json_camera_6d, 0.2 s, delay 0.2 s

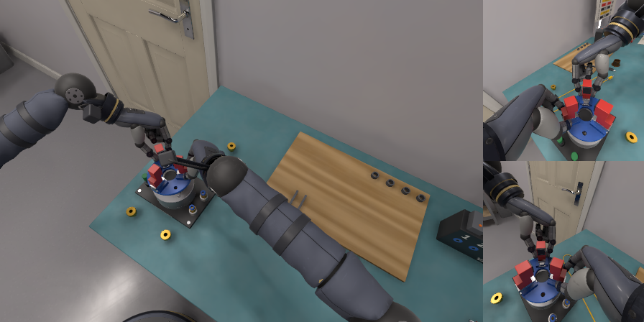R -130 21 652, -50 44 74, 2 -85 52, 5, tips 15 32 124, 16 60 126, 6 45 63, -10 42 56, -22 42 51. L -200 -17 674, 20 82 54, -88 39 -27, 5, tips 16 -33 124, 17 -60 126, 7 -45 63, -10 -42 56, -22 -42 51. Camera 703, 2 -52 -86
{"right": {"position": [-0.130, 0.021, 0.652], "rotation": [-0.867, -0.277, -0.415, 0.022, -0.852, 0.523], "gripper": 0.005, "thumb": [0.015, 0.032, 0.124], "index": [0.016, 0.060, 0.126], "middle": [0.006, 0.045, 0.063], "ring": [-0.010, 0.042, 0.056], "little": [-0.022, 0.042, 0.051]}, "left": {"position": [-0.200, -0.017, 0.674], "rotation": [0.435, 0.421, -0.796, -0.878, 0.395, -0.271], "gripper": 0.005, "thumb": [0.016, -0.033, 0.124], "index": [0.017, -0.060, 0.126], "middle": [0.007, -0.045, 0.063], "ring": [-0.010, -0.042, 0.056], "little": [-0.022, -0.042, 0.051]}}

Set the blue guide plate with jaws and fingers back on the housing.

{"right": {"position": [-0.129, 0.025, 0.659], "rotation": [-0.867, -0.278, -0.413, 0.023, -0.851, 0.525], "gripper": 0.000, "thumb": [0.018, 0.060, 0.112], "index": [0.022, 0.029, 0.110], "middle": [0.006, 0.044, 0.063], "ring": [-0.010, 0.041, 0.057], "little": [-0.021, 0.042, 0.051]}, "left": {"position": [-0.202, -0.014, 0.681], "rotation": [0.436, 0.422, -0.795, -0.878, 0.395, -0.272], "gripper": 0.000, "thumb": [0.018, -0.061, 0.111], "index": [0.021, -0.031, 0.111], "middle": [0.007, -0.045, 0.063], "ring": [-0.010, -0.042, 0.056], "little": [-0.021, -0.041, 0.051]}}
